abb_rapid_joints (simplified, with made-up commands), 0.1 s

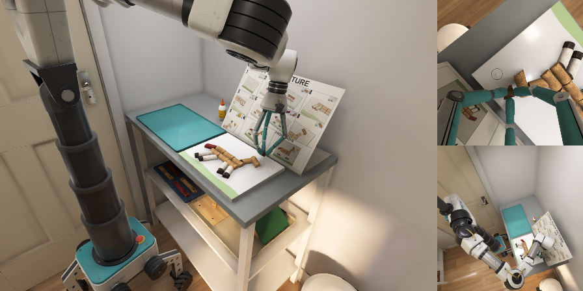R joints 55 66 -81 100 77 -82 -67, 434 -444 56, -23 -4 -97, -20 98 1, 9, tips 0 -11 199, 10 6 199, -9 5 199. Torso joints 544. Base. Camera -180 -805 532, 61 57 -55, 68 -73 0
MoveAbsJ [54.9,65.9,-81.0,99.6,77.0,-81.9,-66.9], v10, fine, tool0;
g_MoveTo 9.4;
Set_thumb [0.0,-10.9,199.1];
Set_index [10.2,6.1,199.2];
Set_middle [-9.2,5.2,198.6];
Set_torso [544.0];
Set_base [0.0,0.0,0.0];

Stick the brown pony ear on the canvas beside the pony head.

MoveAbsJ [54.6,65.8,-81.2,99.0,76.6,-81.3,-67.1], v50, fine, tool0;
g_MoveTo 0.0;
Set_thumb [0.0,-7.8,198.1];
Set_index [6.7,2.5,197.3];
Set_middle [-9.3,5.2,197.6];
Set_base [0.0,0.1,0.0];
